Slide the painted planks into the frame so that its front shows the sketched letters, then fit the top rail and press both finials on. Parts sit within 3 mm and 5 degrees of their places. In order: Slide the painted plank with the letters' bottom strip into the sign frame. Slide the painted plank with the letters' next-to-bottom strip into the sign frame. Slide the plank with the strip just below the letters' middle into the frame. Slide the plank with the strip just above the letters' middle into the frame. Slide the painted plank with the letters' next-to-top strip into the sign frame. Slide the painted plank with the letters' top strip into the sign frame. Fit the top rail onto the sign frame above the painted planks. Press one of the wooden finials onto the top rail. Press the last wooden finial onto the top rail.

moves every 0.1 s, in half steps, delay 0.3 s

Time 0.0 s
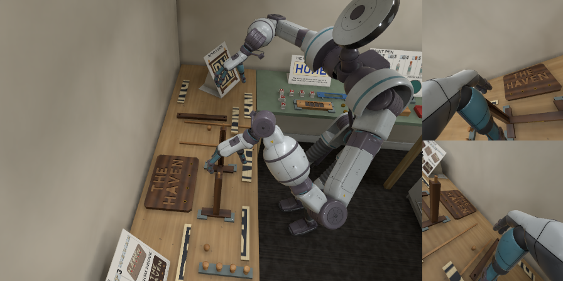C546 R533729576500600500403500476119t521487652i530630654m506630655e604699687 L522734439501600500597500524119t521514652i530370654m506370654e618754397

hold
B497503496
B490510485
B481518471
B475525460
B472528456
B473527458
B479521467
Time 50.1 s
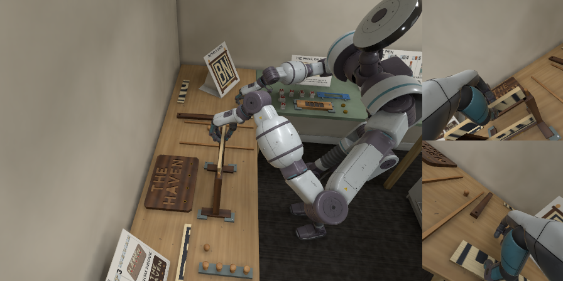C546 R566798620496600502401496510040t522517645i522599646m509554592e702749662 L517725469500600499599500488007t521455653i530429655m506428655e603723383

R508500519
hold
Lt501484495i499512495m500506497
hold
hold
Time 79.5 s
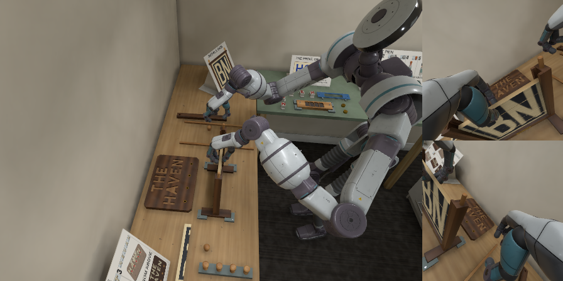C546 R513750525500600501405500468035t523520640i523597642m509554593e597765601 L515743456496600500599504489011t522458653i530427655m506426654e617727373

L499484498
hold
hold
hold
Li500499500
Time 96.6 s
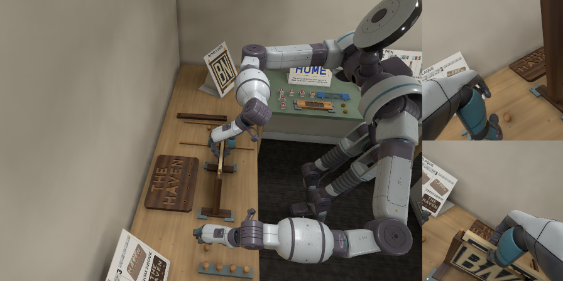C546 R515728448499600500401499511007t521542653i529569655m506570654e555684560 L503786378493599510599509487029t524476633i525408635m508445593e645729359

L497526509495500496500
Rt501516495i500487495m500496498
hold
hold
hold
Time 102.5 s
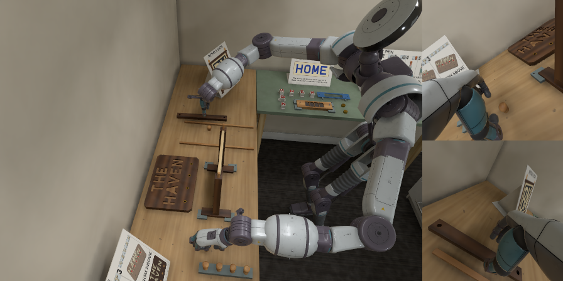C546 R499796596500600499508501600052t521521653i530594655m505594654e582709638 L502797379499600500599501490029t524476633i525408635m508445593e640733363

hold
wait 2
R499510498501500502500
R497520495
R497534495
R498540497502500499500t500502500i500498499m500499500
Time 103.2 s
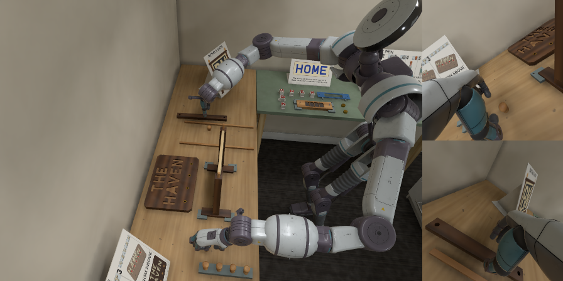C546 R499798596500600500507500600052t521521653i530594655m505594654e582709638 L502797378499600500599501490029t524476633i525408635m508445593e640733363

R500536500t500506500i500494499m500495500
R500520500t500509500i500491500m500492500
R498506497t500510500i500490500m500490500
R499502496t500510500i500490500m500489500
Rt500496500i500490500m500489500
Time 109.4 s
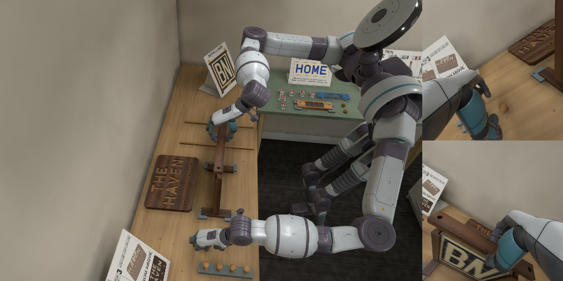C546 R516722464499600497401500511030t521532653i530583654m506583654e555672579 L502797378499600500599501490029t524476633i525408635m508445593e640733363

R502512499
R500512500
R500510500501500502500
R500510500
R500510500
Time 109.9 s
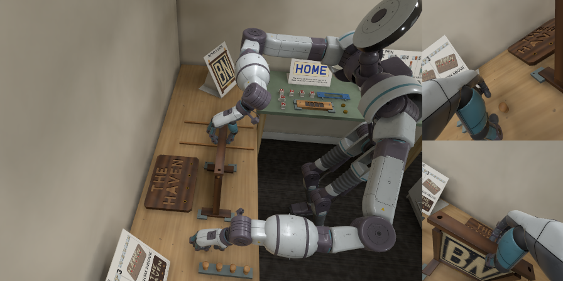C546 R517725464499600496401500511030t521532653i530583654m506583654e555674579 L502797378499600500599501490029t524476633i525408635m508445593e640733363

R500510500
R500510500
R500512500
R500512500
R500510500
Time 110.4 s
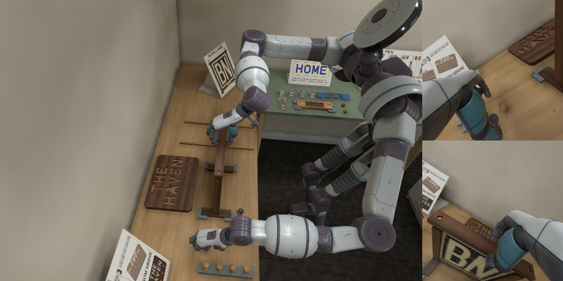C546 R517728464498600497401499511030t521532653i530583654m506583654e555675579 L502797378499600500599501490029t524476633i525408635m508445593e640733363

R500510500
R500510500e501500504
R500508500
R500500500
hold
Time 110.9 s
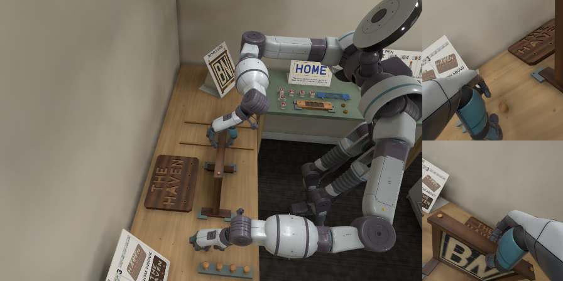C546 R517731464499600497401499511030t521532653i530582654m506583654e555677579 L502797378499600500599501490029t524476633i525408635m508445593e640733363

hold
hold
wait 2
R500498500t503521495i499485496m500493498 L499506506
Rt501508498i500494498m500497499 L498514511
Rt500499500i501500500m500501500 L498528518
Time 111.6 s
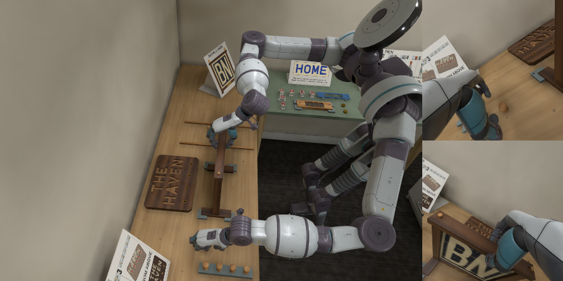C546 R517731464498600497401499511030t521532653i530582654m506583654e555677579 L502797378499600500599501490029t524476633i525408635m508445593e640733363

R500496500i500501500 L497538521499500498500
R500486500i500501500m500501500 L499544513
R499470503t500500499i500501500m500501500 L499540506t500499500i500502500
R498454508499500498500t500498500i500502500m500503500 L500530500t500495500i500505500
R496444519499498496500t500494500i500507500m500506500 L500518500
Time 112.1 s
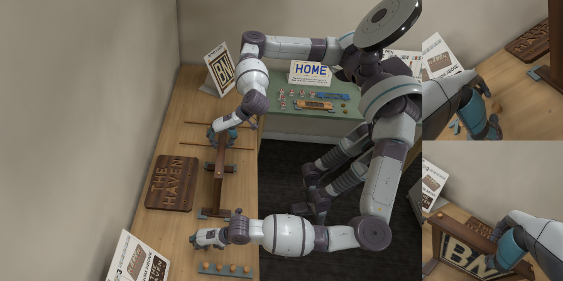C546 R516730464498600497401499511034t521530653i530584655m506585654e555676579 L501805382500600500599500490029t524476633i525408635m508445593e639737366

R488444554502496492500t500491501i500510500m500509500 L502508499t500495500i500505500
R480452588504496488500t500492500i500509500m500508500e512476571 L501504502i500505500
R476474615504496488500t500495500e519486596 Lt500498500i500505500
R478492625504496488500e524498604 Lt500498500i500505500
R484516627502498489500m500501500e529514608 Lt500497500i500505500
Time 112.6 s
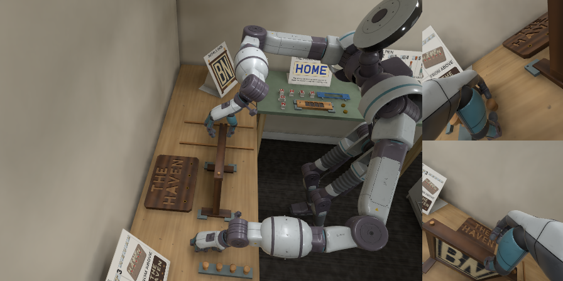C546 R514717475504600498400504509051t521522653i530594655m506594654e557670588 L502810382500600500599500490020t524470633i525415635m508445593e639739367

R486536623503498491500e534522605 Lt500497500i501505500
R489556616503498493500e537532598 Lt500496500i501505500
R490566610e541534593 L499498498t500498500i500500501
R493580604e543540589 L500492500t500496498i500504498m500500498
R494584598501502502500e545542581 L500478500t501491496i501509495m500501496
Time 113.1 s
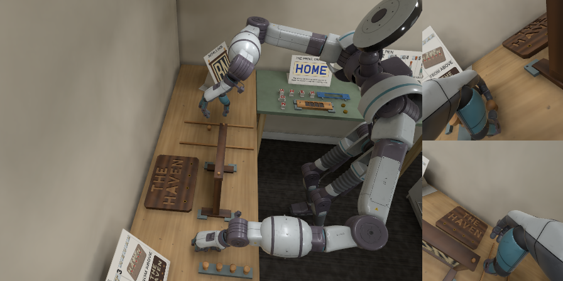C546 R510725510512599501401512506056t521520653i530596655m506596654e565674616 L501810382500600500599500490012t524466634i526422636m508445593e639739367

R493590594501502504500e546544572 L500462500t502487495i503514493
R491592590500502507500e550542570 L500448500m500500496
R493596589500502507500e550544563 L500456500t501487495i502514494m500500496
R493600587499502506500e550544560 L501472502i502514494m500500496
R492600585500502507500e550540556 L500486500m500500496
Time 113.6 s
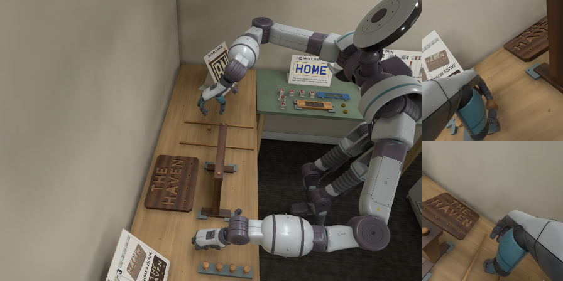C546 R508745534509600501401509507056t521520653i530596655m506596654e577685638 L501802382500600500599500490009t524464632i527423635m509446589e639736365

R491600583500504507500e550540549 Lt502487495m500500496
R493600582498504508500e549538544
R496600580498502508500e548536540 Lm500500496
R499598570e541534533
R500580558499502506500e533528524
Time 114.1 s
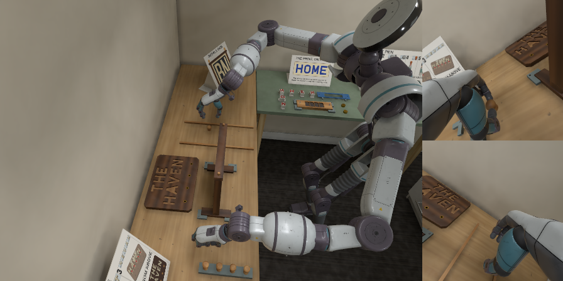C546 R505775559503600500401503510056t521520653i530596655m506596654e590696652 L501798382500600500599500490009t524464633i527423635m509446582e639734364

R502560539e523520516 Lm500498499
R503536522
R501516509
hold
hold
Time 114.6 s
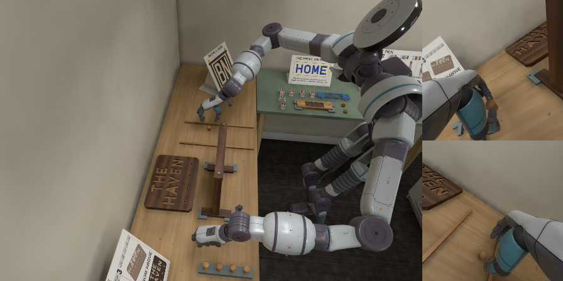C546 R506791570500600499401500511056t521520653i530596655m506596654e598703657 L501798382500600500599500490010t524464633i527423635m509444579e639735364

hold
Rt500499501i499502501m500499500
Rt500492502i498510502m500489496
Rt500480501i495519501m501469476
Rt500474500i493527498m502461452
Rt500475497i494520497m503475453
Ri496512497m502490470
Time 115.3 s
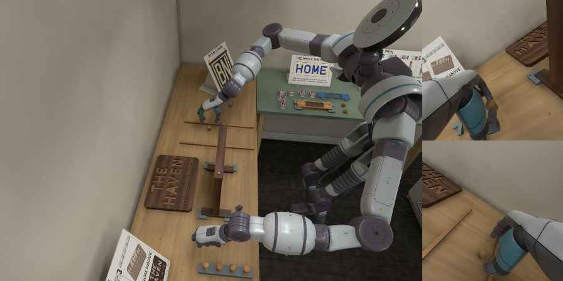C546 R506792570500600499401500511063t521511655i528607657m506580646e598703657 L502799382500600500599500490010t524464633i527423635m509444579e639735364

Rm501499486
Rm500499493
Rm500500496
R502506503t500508501i500497501 L500494500
R505516511t500512502i500493502m500500499 L500482500
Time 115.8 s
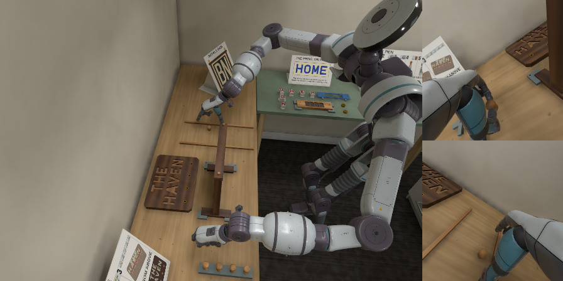C546 R506792570500600499401500511085t521486652i521629653m509555595e598703657 L502799382500600500599500490010t524464633i527423635m509444579e639735364

R507524517t500513501i500491501 L501460504500502500500
R508526519501500502500t500511500i500490500 L502436513502502499500
R505520514t500510500i500490500 L503412522
Rt500510500i500490500 L506394527502502499500
Rt500509497i500490500 L510386532503502498500e498458482
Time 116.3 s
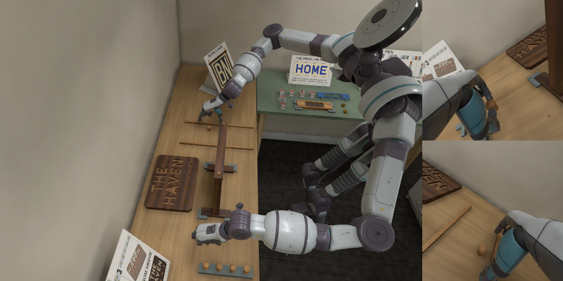C546 R507797573500600500401500511062t521503653i521616654m509554593e600705659 L502788384500600500599500489010t524464633i527423635m509444579e640732363

R502500499t501510491i500490495 L512384535
Rt502511485i501490490 L514386539
Rt502508485i502491485 L516388542502502499500
Rt501505490i501496492 L516388549
Rt501503494i502496492 L516392556
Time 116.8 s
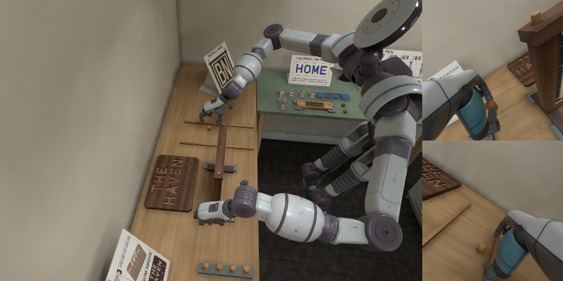C546 R507797574500600500401500511035t523520641i522598647m509554593e601705659 L505758393501600502599500488010t524464633i527423635m509444579e639722359

Rt501503497i500500501 L516396564
Rt500505498i500496502m500500498 L518402573500500500500e469476504
Rt499500500i501498497m500500499 L518416577
Rt500501502i501496497m500500499 L517432578498498501500
Rt500505501i501493496m500500496 L511456567
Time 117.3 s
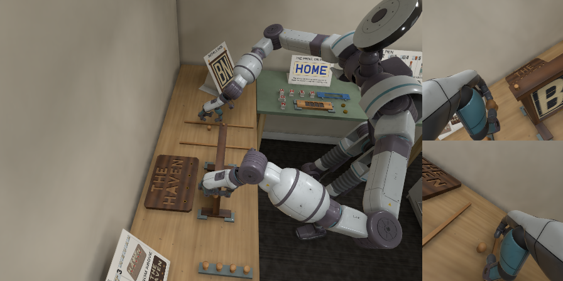C546 R507797573500600500401500511026t524527633i524593641m509554592e601705659 L509731410500600502599501488010t524464633i527423635m509444579e633716359

Rt501498499i500502498m500500501 L506482549
Rt500499500i500501500 L502502528500500500500
Rt500496499i500504499 L499510510
L501510502
hold
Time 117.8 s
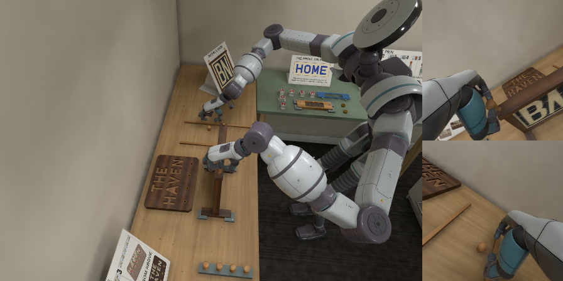C546 R507797574500600500401500511026t524526633i525591636m509554592e601705659 L512723423499600500599501489010t524464633i527423635m509444579e626715362

Rt500499500 L501502502
hold
hold
hold
hold
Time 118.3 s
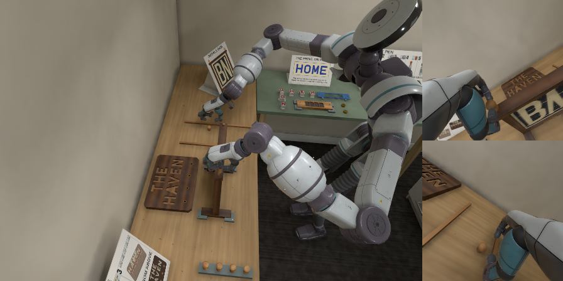C546 R507797574499600500401499511028t524525633i525592635m509554593e601705659 L512725423499600501599501489010t524464633i527423635m509444579e626716362

R498506494
R495514489
R493526483501500497500
R492536481e480514477
R494542484e485516481
R498540494t500501500i500498500e494516487
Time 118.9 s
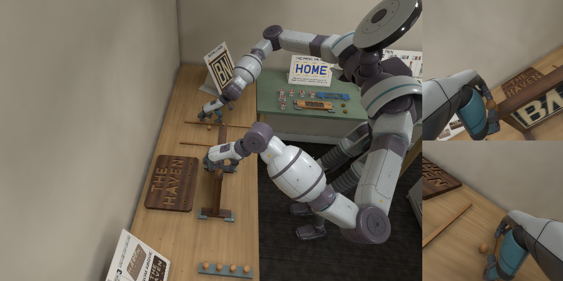C546 R506801571501600500401501511028t524524633i525592635m509554593e599707657 L512725423499600501599501489010t524464633i527423635m509444579e626716362

R500532500t500504500i500495500e498514494 Lt503487496
R500518500t500505500
Rt500505500i500495500
Ri501495500
Rt500502500i501495500
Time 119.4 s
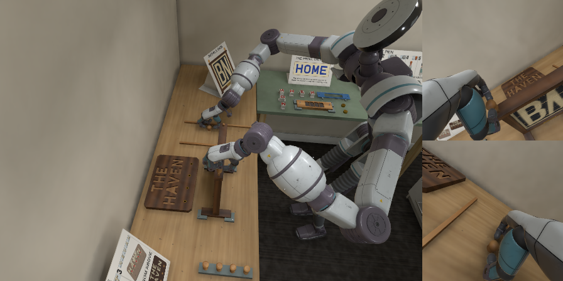C546 R506809569501600500401501511023t524528633i525588635m509554593e596711653 L512725423499600501599501489010t525464633i527423635m509444579e626715362

Rt500502500i501495500
Rt500503500i500495500
Rt500503500i500495500
Rt500504500i500495500
Rt500499500i500499500
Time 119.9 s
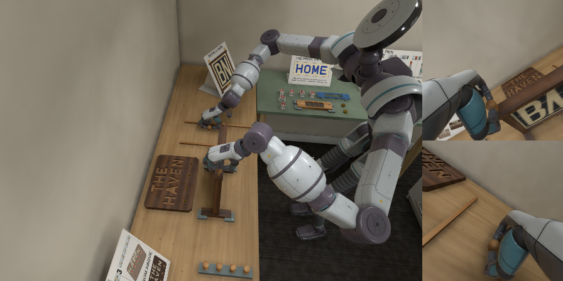C546 R506809569501600500401501511013t524533633i526579635m509554593e596711653 L512725423499600501599501489010t525464633i527423635m509444579e626715362

R500490500t500504498i501496498m500500498
R500480500t501510496i502491495m500499496
R500462500t501514495i502487494
R500450500i502488494m500500496
R500456500t501514495i502486494m500500496
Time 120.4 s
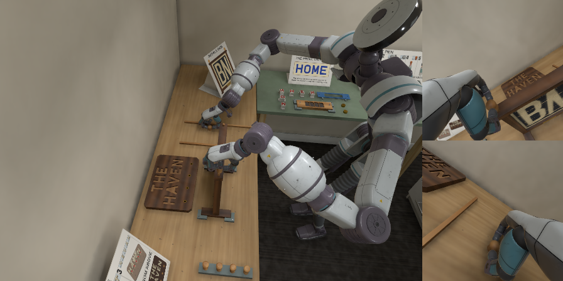C546 R506806570501600500401501511010t524535632i527577635m509554590e597710654 L512725423499600501599501489010t525464633i527423635m509444579e626715362

R502472499m500500496e499482506
R500486500m500500496
Rm500500496
hold
Rt502513495m500501497
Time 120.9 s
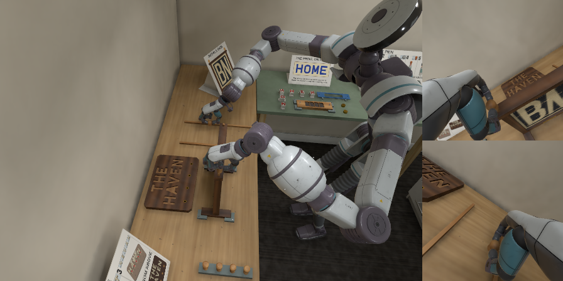C546 R506798569500600500401500511009t524536633i526577635m509554584e597706656 L512725423499600501599501489010t525464633i527423635m509444579e626716362

hold
hold
Rm500501498 L499502498
L497504499499500498500
L498508501
L498510501499500498500
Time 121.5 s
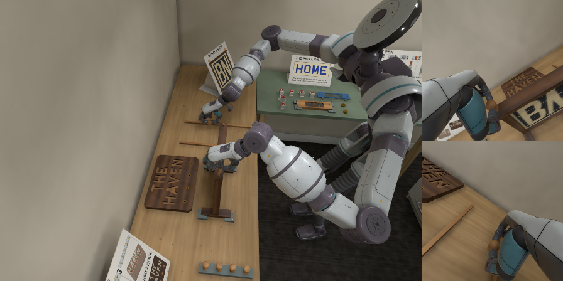C546 R506798570501600500401501511009t524536633i526577635m509555580e597706656 L512725423499600501599501489010t525464633i527423635m509444579e626716362

L500512500
L500512500
L500512500
L500512500
L500514500
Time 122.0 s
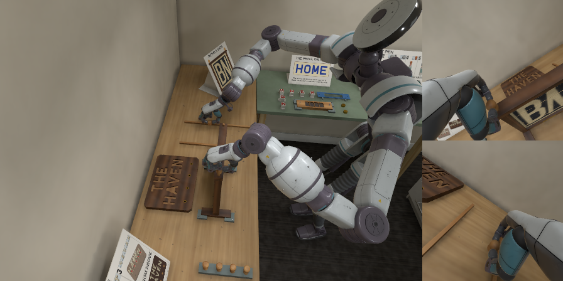C546 R506798570501600500401501511010t524536633i526577635m509556578e597706656 L511727423500600500599500489010t525464633i527423635m509444579e626716362

L500512500
L500510500
L500510500
L500514500
L500514500499500498500
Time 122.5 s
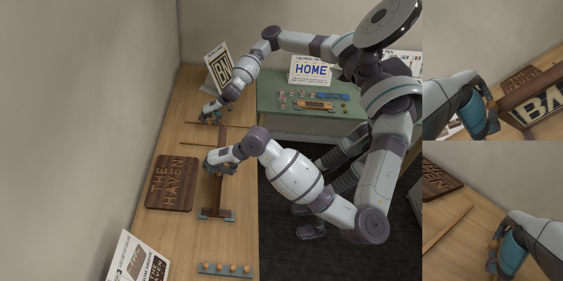C546 R506798570501600500401501511010t524536633i526577635m509556578e597706656 L511730423500600500599500489010t525464633i527424635m509444579e627717362

L499502498500500500500
L500500500500500500500
L500502500
hold
hold
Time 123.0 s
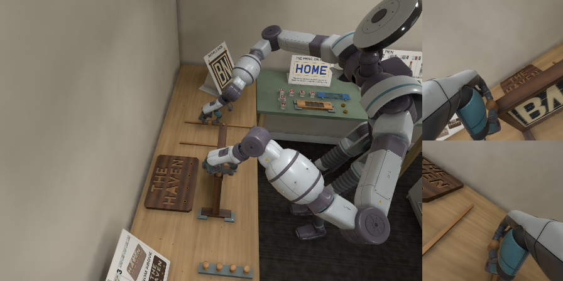C546 R506798570501600500401501511010t524536633i526577635m509556578e597706656 L511730423500600500599500489010t525464633i527424635m509444579e627718362

hold
hold
L502500499499500498500
L502498499
L500496500
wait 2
